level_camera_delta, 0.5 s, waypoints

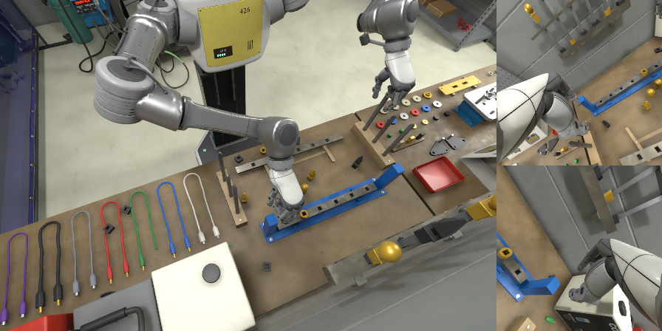R 82 671 215, -31 92 -23, 56 -3 -83, 27, tips 14 21 134, 16 81 136, 7 47 80, -11 44 71. L 412 579 537, 0 100 0, -38 0 93, 24, tips 14 -22 134, 16 -79 135, 7 -47 80, -11 -44 71. Base. Camera 1727, 0 88 47, 100 0 0

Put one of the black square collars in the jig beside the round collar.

R390460480503528498501t499500500i500500500m500500500r500500500 L500500500500500499501t500500500i500500500m500499500r500500500 B500501500
